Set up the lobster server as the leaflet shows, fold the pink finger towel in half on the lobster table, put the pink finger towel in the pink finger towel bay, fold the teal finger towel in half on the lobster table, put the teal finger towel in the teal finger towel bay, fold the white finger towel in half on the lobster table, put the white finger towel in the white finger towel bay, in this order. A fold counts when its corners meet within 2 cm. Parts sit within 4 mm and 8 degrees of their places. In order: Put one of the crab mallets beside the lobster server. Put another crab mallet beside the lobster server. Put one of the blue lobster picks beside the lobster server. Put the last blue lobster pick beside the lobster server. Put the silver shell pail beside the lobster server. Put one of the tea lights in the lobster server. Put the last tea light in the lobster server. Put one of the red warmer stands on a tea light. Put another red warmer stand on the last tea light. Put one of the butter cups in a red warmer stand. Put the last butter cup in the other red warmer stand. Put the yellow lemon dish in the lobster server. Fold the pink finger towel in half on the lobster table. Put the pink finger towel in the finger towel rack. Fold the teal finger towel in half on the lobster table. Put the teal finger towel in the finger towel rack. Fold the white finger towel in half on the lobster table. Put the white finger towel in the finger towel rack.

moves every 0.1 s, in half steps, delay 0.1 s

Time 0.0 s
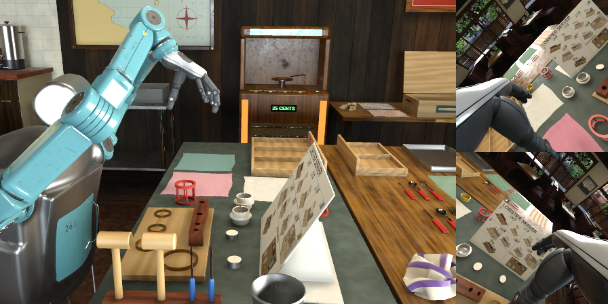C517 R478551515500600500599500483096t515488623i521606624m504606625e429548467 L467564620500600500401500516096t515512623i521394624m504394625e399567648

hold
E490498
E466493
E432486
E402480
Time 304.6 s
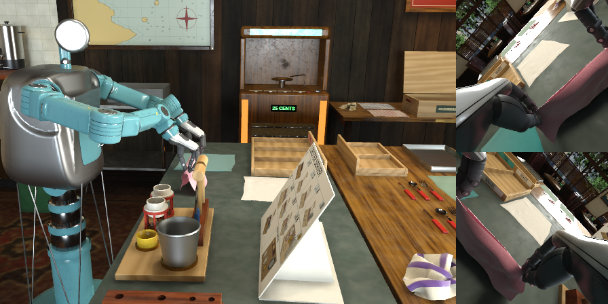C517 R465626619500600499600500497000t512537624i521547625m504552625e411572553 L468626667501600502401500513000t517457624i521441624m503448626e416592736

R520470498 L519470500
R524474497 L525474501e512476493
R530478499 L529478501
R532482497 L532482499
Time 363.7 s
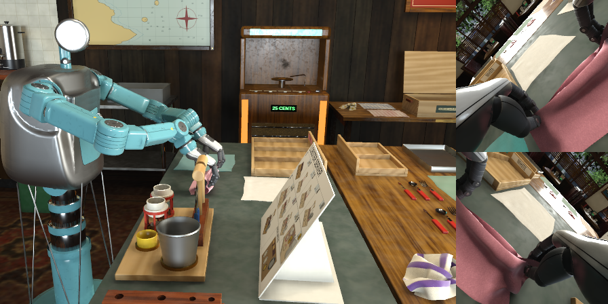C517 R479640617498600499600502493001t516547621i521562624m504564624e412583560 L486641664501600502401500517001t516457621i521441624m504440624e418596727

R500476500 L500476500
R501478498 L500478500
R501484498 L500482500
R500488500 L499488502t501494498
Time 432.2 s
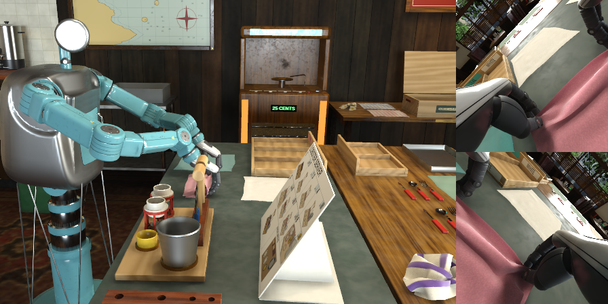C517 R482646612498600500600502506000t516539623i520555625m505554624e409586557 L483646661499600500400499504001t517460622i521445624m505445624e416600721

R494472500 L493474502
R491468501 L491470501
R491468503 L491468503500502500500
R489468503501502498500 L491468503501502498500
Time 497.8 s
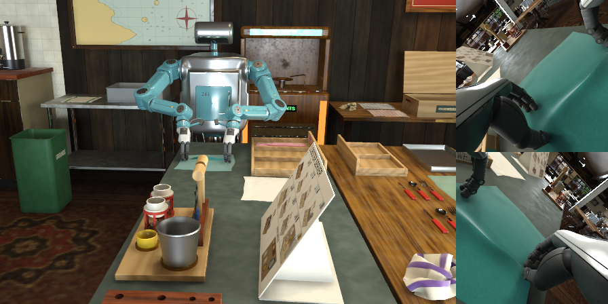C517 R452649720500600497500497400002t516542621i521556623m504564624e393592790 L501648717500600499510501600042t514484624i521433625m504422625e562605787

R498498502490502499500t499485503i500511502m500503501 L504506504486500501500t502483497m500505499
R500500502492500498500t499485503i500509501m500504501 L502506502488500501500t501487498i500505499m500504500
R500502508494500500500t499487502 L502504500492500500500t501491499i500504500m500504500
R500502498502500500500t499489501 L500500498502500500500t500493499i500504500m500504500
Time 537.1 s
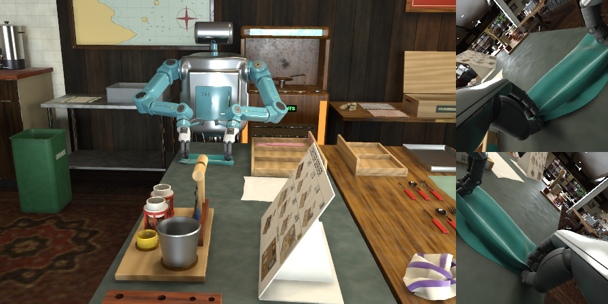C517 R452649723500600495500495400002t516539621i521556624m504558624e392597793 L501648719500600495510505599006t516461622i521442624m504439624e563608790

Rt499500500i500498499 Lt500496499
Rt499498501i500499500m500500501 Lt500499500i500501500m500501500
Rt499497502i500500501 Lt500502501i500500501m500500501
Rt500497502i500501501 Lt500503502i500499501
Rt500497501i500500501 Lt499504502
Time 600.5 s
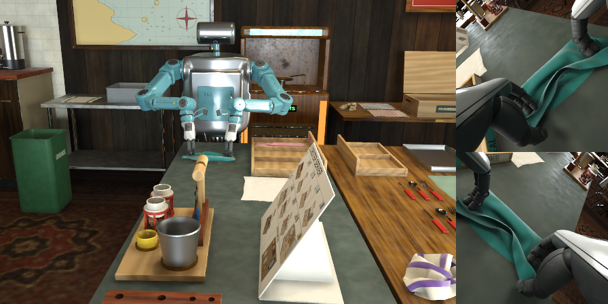C517 R459645739507596529500529404036t515521624i521572625m504573625e395594790 L502645736496596529510471595037t515479624i521428625m504427626e570596784

R501500526 L501500528
R501500524 L501498526
R501500522 L501500522
R501500520 L501500518
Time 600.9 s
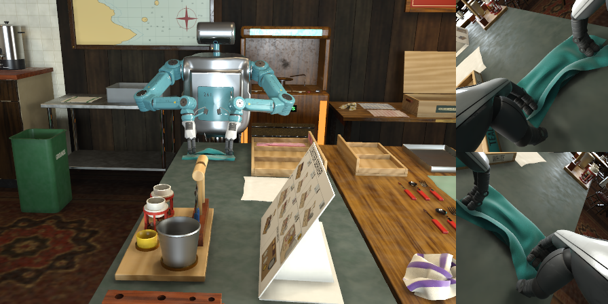C517 R459645744507595529500529404036t515521624i521572625m504573625e393595792 L503645742496596529510471595037t515479624i521428625m504427626e572597785

R501500514 L501500514
R501502510 L501500510
hold
R500500502
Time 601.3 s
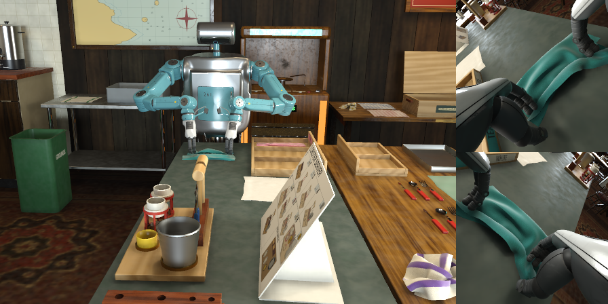C517 R460645746507595529500529404036t515521624i521572625m504573625e392596793 L503645744496596529510471595037t515479624i521428625m504427626e573598786

hold
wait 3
R500496500 L500496500
R498490500 L500490500
R496480500494500500500 L500480498494500500500
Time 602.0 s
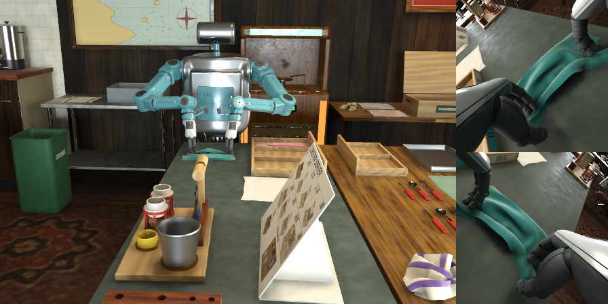C517 R459644746507595529500529404036t515521624i521572625m504573625e392595793 L503644744496596529510471595037t515479624i521428625m504427626e573597786

R496474498486500501500 L500474496486500501500
R494474494480500503500 L500472494480500499500
R491476490478500503500 L501476490478500499500
R489480487478500503500e482490505 L501480486478500499500
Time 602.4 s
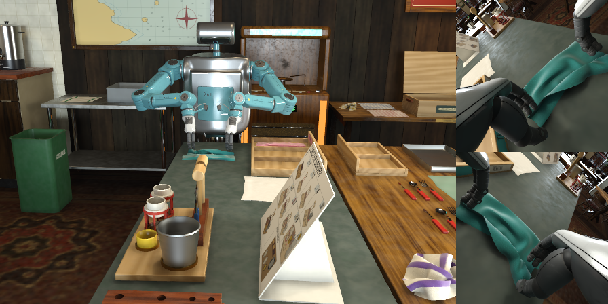C517 R458639745506598516500517401036t515521624i521572625m504573625e389594793 L503639742497599517510484598037t515479624i521428625m504427626e575596786

R489484487480500501500 L501484486480500501500
R493490490484500501500 L499490490484502501500
R496496494490500503500 L500496494490502499500
R500498496494500502500 L500498496494500498500
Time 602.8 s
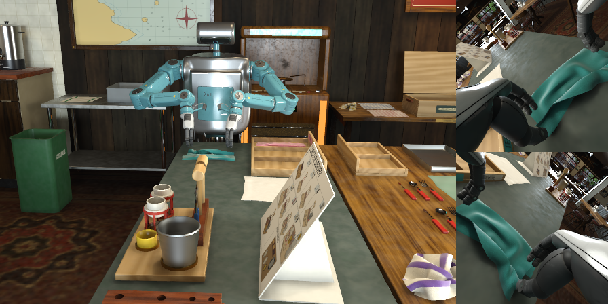C517 R456637742504600505500505400036t515521624i521572625m504573625e387593794 L503637739497600505511495599037t515479624i521428625m504427626e576596787

R500500498
hold
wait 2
L500506500t500495500i500505500m500506500
L500512498
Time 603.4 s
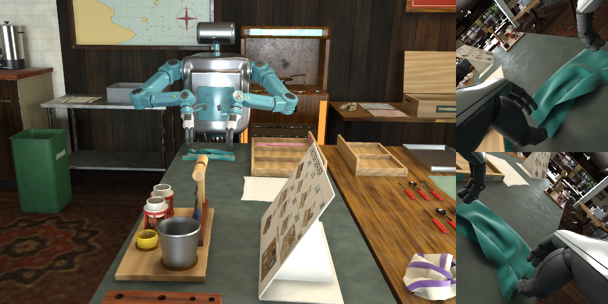C517 R456637742504600504500504400036t515521624i521572625m504573625e387593794 L503637739497600504511496599036t515479624i521428625m504427626e576596787

L500518496502500498500t500495500
L500522496m500501499
L500524498502500498500t500493499i500505499m500503499
L502524498t500499500i500502500m500501500
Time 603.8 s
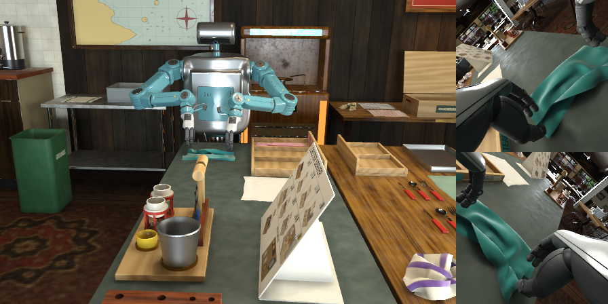C517 R456637742504600504500504400036t515521624i521572625m504573625e387593794 L503641738498600505511495599026t515473624i521433625m504433625e575598787

L502522498i500499500e498500500
L500520498i500498500
L500518498
R500500500 L500514500
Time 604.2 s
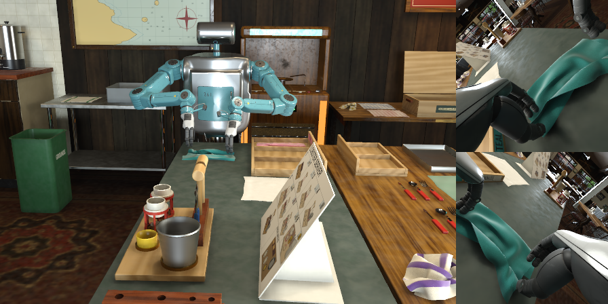C517 R456637742504600504500504400036t515521624i521572625m504573625e387593794 L503645738499600505511495599024t515472624i521434625m504434625e575599788

hold
hold
hold
Lt500495500i500504500m500505500
hold
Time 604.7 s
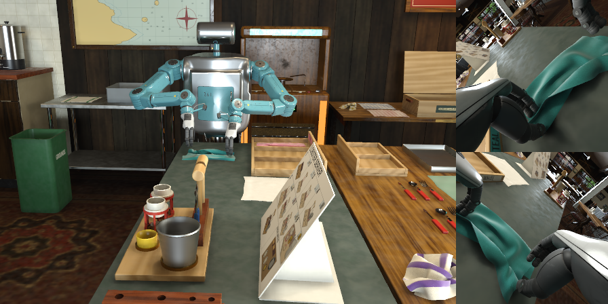C517 R456637742504600504500504400036t515521624i521572625m504573625e387593794 L503647738499600505511495599022t515472624i521435625m504435625e575599788

L500502498t500495500m500505500
Lt500495500i500504500m500505500
L500500500t500496500m500505500
Lt500496500i500504500m500505500
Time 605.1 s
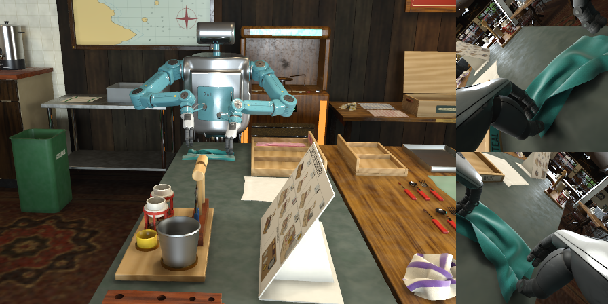C517 R456637742504600504500504400036t515521624i521572625m504573625e387593794 L503647738499600505511495599010t515465624i521440625m504442626e575599788

Lt500495500i500504500m500505500
Lt500495500i500504500m500505500
Lt500495500i500504500m500506500
Lt500495500i500504500m500506500
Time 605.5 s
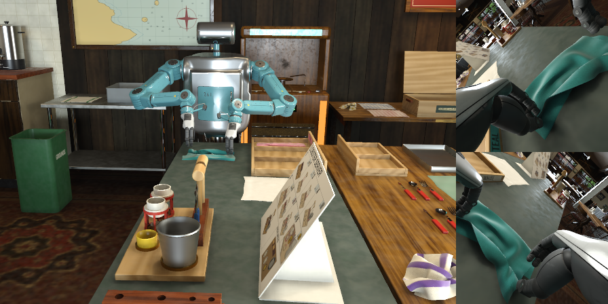C517 R456637742504600504500504400036t515521624i521572625m504573625e387593794 L503647738499600505511495599000t515460625i521444625m504448626e575599788

Lt500494500i500505500m500506499
L500500498t500493499i500506500
Lt500497499i500507499
L498500498t500496498m500503498
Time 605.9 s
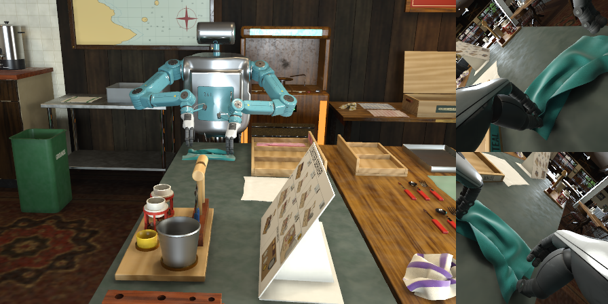C517 R456637742504600504500504400036t515521624i521572625m504573625e387593794 L503647738499600505511495599000t515461626i522446627m504450627e575599788

Lt500489496i499507497m500505497
L500502498t501482494i498509496m500507496
Lt502478492i498512495m501508496
L500500500
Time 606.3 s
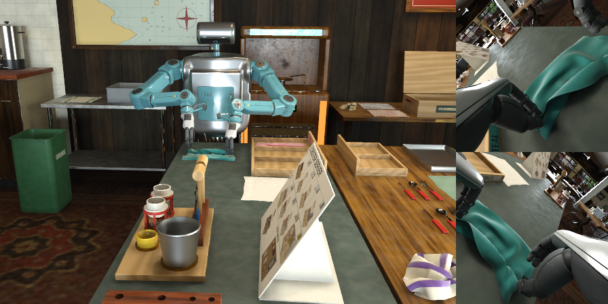C517 R456637742504600504500504400036t515521624i521572625m504573625e387593794 L503647737499600505511495599000t515460625i521447626m503451626e575599788

hold
hold
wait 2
L500494502
L500488504
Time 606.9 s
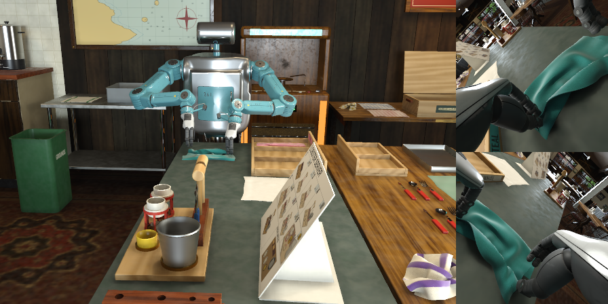C517 R456637742504600504500504400036t515521624i521572625m504573625e387593794 L503646737499600505511495599000t516460625i522448626m505451626e575599788

L502482508
L503478510
L503474510
L502472508
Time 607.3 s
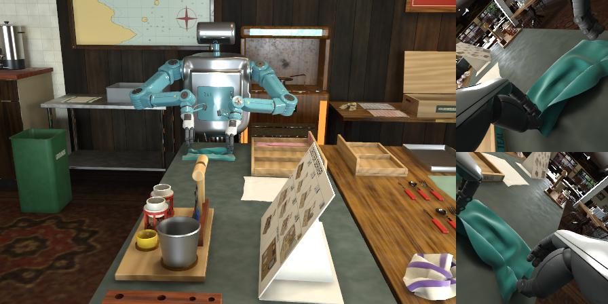C517 R456637742504600504500504400036t515521624i521572625m504573625e387593794 L503642739498600505511495599000t516460625i522448626m505451626e576598787

L502472506
L502472506500500498500
L502472504
L500470500
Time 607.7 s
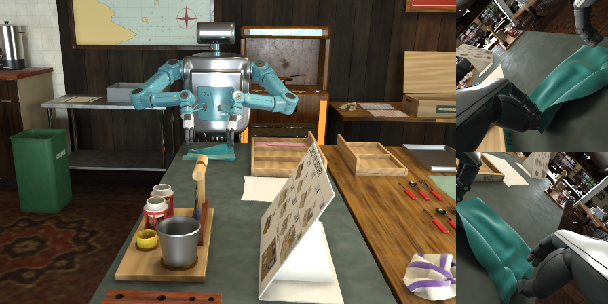C517 R456637742504600504500504400036t515521624i521572625m504573625e387593794 L504636741499600505510495599000t516460625i522448626m505451626e576596786

L500470498
L500474500500500500500
L502476500498500500500
L502480500
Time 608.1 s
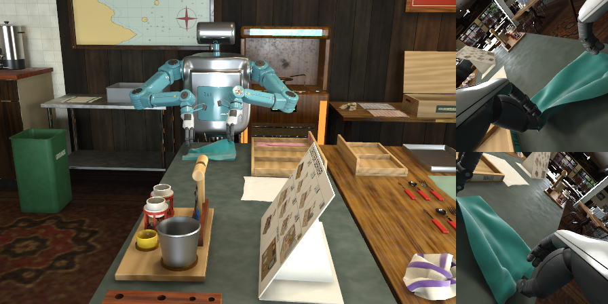C517 R456637742504600504500504400036t515521624i521572625m504573625e387593794 L504630740499600504510496599000t516460625i522448626m505451626e576593785

L502484498
L500490498
hold
L500498500
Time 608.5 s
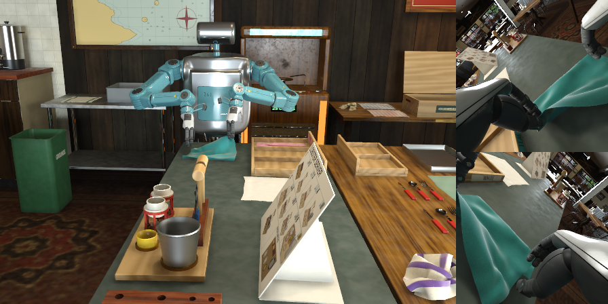C517 R456637742504600504500504400036t515521624i521572625m504573625e387593794 L504628740499600504510496599000t516460625i522448626m505451626e576592785

hold
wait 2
R504502508498502500500t500505500i500496500m500496500
R511504515494506502500
R517508525492510502500t500501500i500499500m500499500
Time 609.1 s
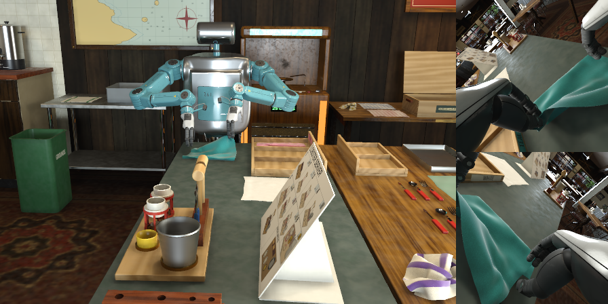C517 R457637743504600503498503400032t515523624i521570625m504571625e388594794 L504627740499600504510496599000t516460625i522448626m505451626e576592785

R522508533490512505500t500504499i500498500m500498499
R522508535488514505500t500501500i500499500m500499500
R524508535486514503500t500504500i500498500m500498500
R524510535488514503500t500509498i500495499m500497499
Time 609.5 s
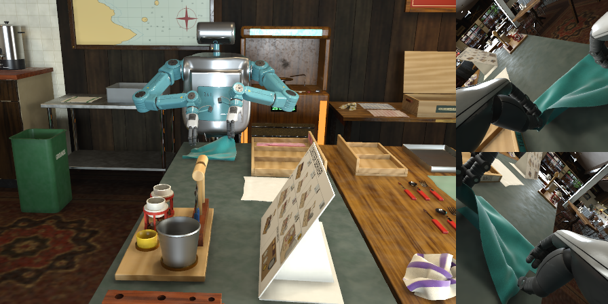C517 R461638749501600494489494401027t515526624i521568625m504568625e393599794 L504627740499600504510496599000t516460625i522448626m505451626e576592785

R522510533488512505500t500499500i500500501m499500500
R519518527490510505500m500501501e530518496
R515526519492508502500m500502501e524516501
R507528510496506502500i500501500 L500500500
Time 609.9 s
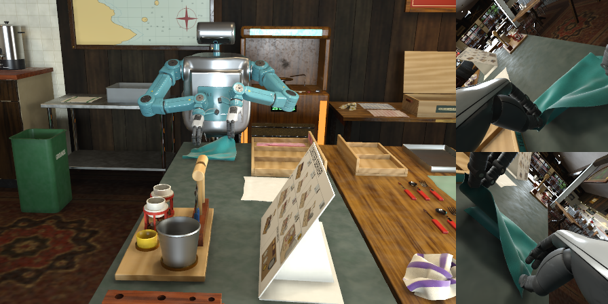C517 R466642755498599486481486403026t515527624i521568626m504568626e399603794 L504628740499600504510496599000t516460625i522448626m505451626e576592785

R502526502
R500522498
R500516498
hold
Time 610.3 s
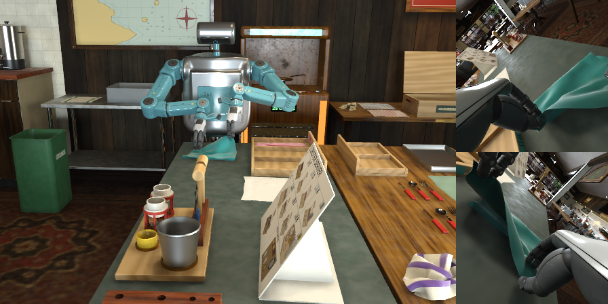C517 R466647755497599485479485403027t515526624i521568626m504569626e400605795 L504628740499600504510496599000t516460625i522448626m505451626e576592785

hold
hold
R500502500
hold
hold
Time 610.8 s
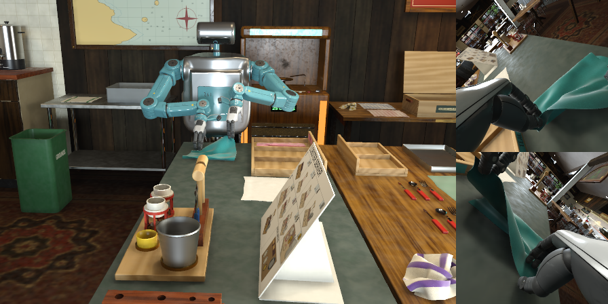C517 R466647756497599485479485403027t515526624i521568626m504569626e400605796 L504628740499600504510496599000t516460625i522448626m505451626e576592785

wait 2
R500502500504500498500
R500508498508500498500
R498510496512500497500
R498510496514500497500
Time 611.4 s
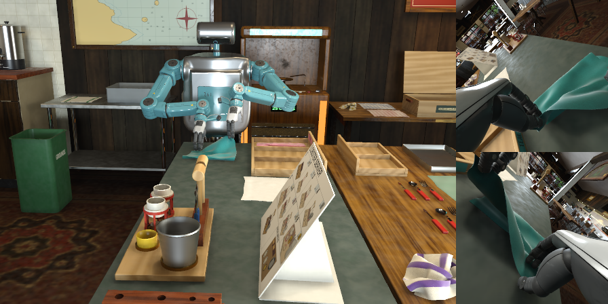C517 R466648756498599489479489403028t515526624i521568626m504569626e399605796 L504627740499600504510496599000t516460625i522448626m505451626e576592785

R498508496512500497500
R498506498510500499500t500499501
R498504498506500500500
R500502500
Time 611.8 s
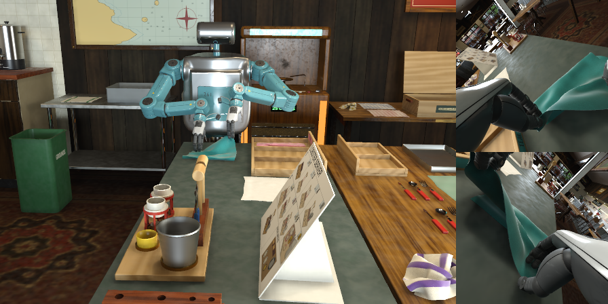C517 R466648755500600497479497402027t515526624i521568626m504569626e399604795 L504628740499600504510496599000t516460625i522448626m505451626e576592785

hold
R500504500
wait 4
Rt500498500
Rt500503500i500496500m500496500
R498504500502500500500t500505500i500494500m500494500
R498506500506500500500i500494500
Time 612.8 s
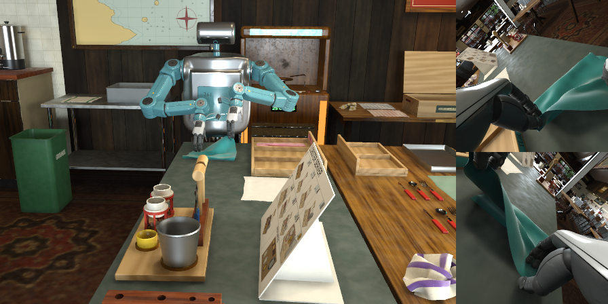C517 R466648755500600498479498402025t515526625i521566626m504567626e399604795 L504628740499600504510496599000t516460625i522448626m505451626e576592785

R498506498506500500500t500506500i500493500m500494500
R500504502t500505500i500493500m500494500
Rt500505500i500493500m500494500
Rt500505500i500492499m500498499
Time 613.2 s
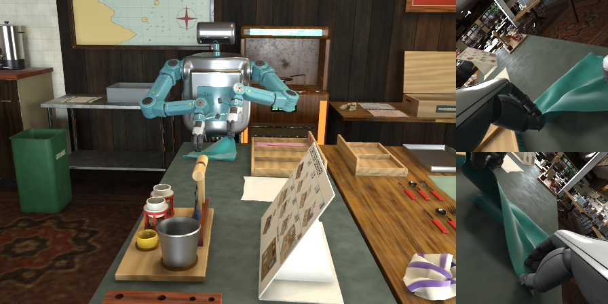C517 R466648755500600500479500402013t515533625i521559626m504562626e399604795 L504628740499600504510496599000t516460625i522448626m505451626e576592785

Rt500506500i500492499
Rt500506499i500493499m500500499
Rt500507499i500497499
R500506502502500500500t500507499
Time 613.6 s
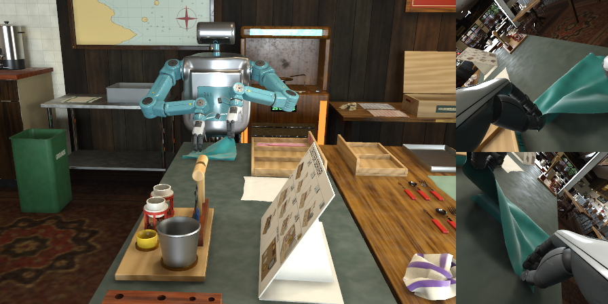C517 R466648755500600501479501402006t515537625i522555627m504561625e399604795 L504628740499600504510496599000t516460625i522448626m505451626e576592785

Rt500503499i500496499
R500504502t500508497i499490497m500498499
Rt501513495i499486496m500496499
Rt501515494i498487495m500495498
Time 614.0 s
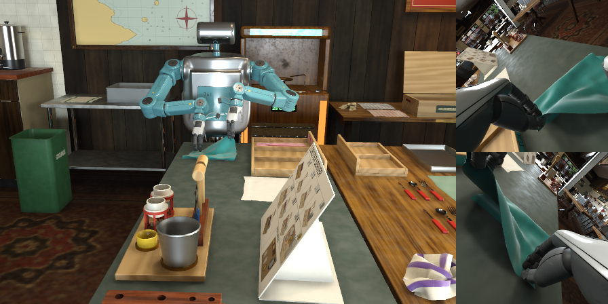C517 R466648755500600501479501402000t515541624i521550625m504560625e399604795 L504628740499600504510496599000t516460625i522448626m505451626e576592785

Rt502512496m500496499
hold
hold
R498504500i500489496
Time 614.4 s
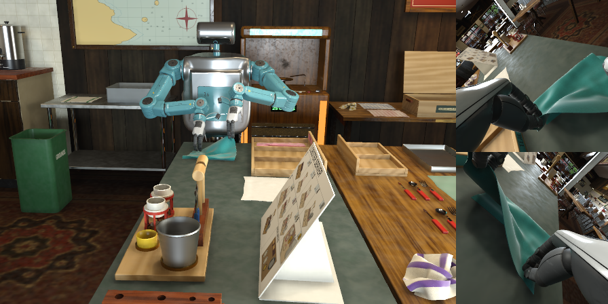C517 R466648755500600501479501402000t513544623i520550625m504556624e399604795 L504628740499600504510496599000t516460625i522448626m505451626e576592785

hold
Rt504511496m500499500
hold
Rm500499500
R500502500t504512496i498490496 L500502502
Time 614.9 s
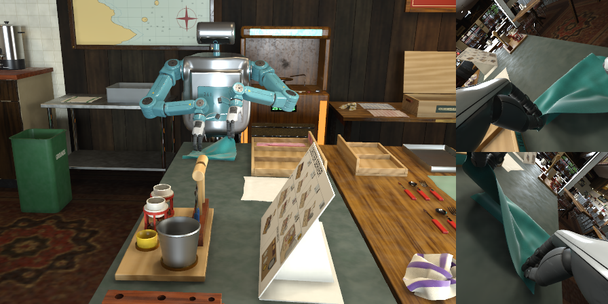C517 R466649755500600501479501402000t513544623i521549625m504555624e399604795 L504628740499600504510496599000t516460625i522448626m505451626e576592785

R498502500500498500500 L500508504
R494502500502496500500 L503514510502498502500
R488502501502494500500 L503518514504498504500
R486504501500492500500m500499500 L501520514506500504500
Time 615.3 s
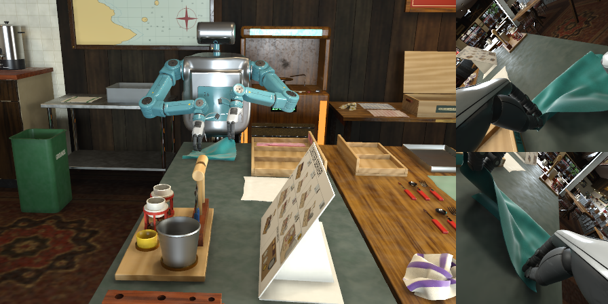C517 R465649755500600502482502402000t511544623i520549625m504555624e397604796 L505630742498600505510495599000t516460625i522448626m505451626e577594786

R486504501500492500500 L501522514e508504506
R486504501500494500500i500489496 L503524516504500502500
R486504501502492500500 L503524516504500502500
R484504501502492500500 L501524514506500502500
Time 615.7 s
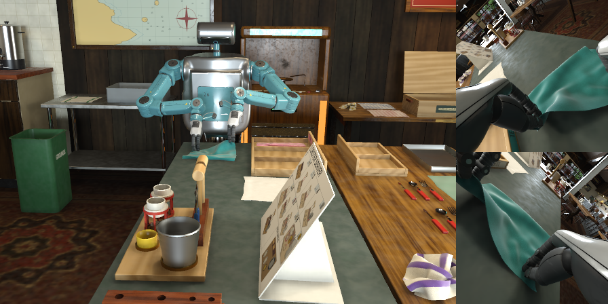C517 R463649755501600502488502401000t512545623i522548625m504555624e394603797 L505635745496600509510492599000t516460625i522448626m505451626e579595788

R484504501500492500500t505512496m500498499 L501524512
R484506501500494500500 L501526512504500500500
R486504501502494502500 L501526512504500500500
R484504501502492502500 L499526512506500500500
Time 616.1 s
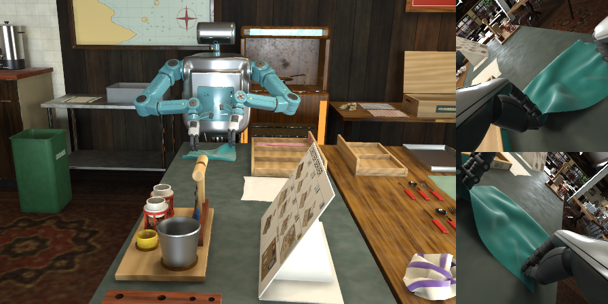C517 R460649756501600502493503400000t512546623i522548625m504555624e390602798 L505640748496599512510489599000t516460625i522448626m505451626e579598789

R484504499500492500500 L499526512
R486504499500494500500 L499522510504500500500
R486506499500496502500 L498518508
R488506499500496502500 L498516506502500500500
